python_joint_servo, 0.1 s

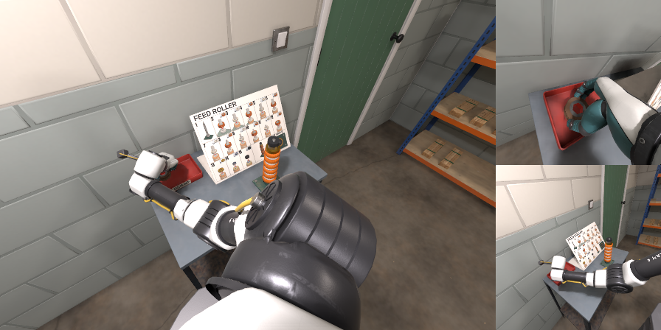R joints 27 14 60 -21 -62 84, 570 -441 73, 28 7 -96, 24 -97 0, 49, tips 15 15 124, 24 77 125, 7 80 125, -10 43 56, -22 42 51. Torso joints 430. Base. Head -66 48. Camera 26 -76 751, 27 -60 -75, -91 -41 0
arm.servo_j([0.472, 0.238, 1.039, -0.365, -1.089, 1.470])
arm.gripper.move(0.049)
arm.move_thumb(0.015, 0.015, 0.124)
arm.move_index(0.024, 0.077, 0.125)
arm.move_middle(0.007, 0.080, 0.125)
arm.move_ring(-0.010, 0.043, 0.056)
arm.move_little(-0.022, 0.042, 0.051)
torso.move(0.430)
base.move(0.000, 0.000, 0.000)
head.move(-1.143, 0.841)

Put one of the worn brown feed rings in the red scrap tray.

arm.servo_j([0.487, 0.233, 1.005, -0.376, -1.052, 1.472])
arm.gripper.move(0.035)
arm.move_thumb(0.019, 0.059, 0.109)
arm.move_index(0.022, 0.055, 0.120)
arm.move_middle(0.006, 0.056, 0.118)
arm.move_little(-0.021, 0.042, 0.051)
